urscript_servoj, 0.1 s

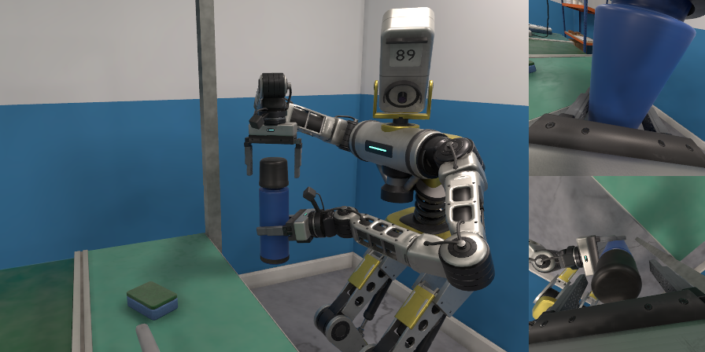R joints 109 9 -83 78 -73 104 -161, 435 7 236, 0 0 -100, 80 -61 0, 110. L joints 51 45 -80 126 -12 -34 -108, 444 -6 90, 69 -71 -18, -72 -70 0, 72. Torso joints 265. Camera 854 935 476, -38 -89 -24, -92 39 -1
servoj([1.9090, 0.1641, -1.4399, 1.3546, -1.2745, 1.8124, -2.8120]) # right
rq_move(0) # right
servoj([0.8969, 0.7890, -1.3923, 2.2065, -0.2066, -0.5988, -1.8774]) # left
rq_move(87) # left
set_torso([0.265])

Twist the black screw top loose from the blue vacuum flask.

servoj([1.9162, 0.1611, -1.4365, 1.3497, -1.2690, 1.8184, -2.8026]) # right
servoj([0.8976, 0.7897, -1.3913, 2.2088, -0.2064, -0.5993, -1.8776]) # left
rq_move(110) # left
